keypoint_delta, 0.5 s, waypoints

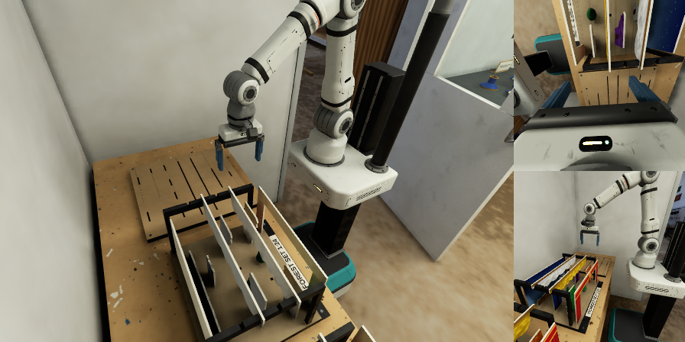R -23 503 659, 0 100 -1, -89 0 -45, 109. Base. Camera 816, 4 63 77, 100 -6 0

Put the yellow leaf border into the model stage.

R496500509499501502499500502 B500500500
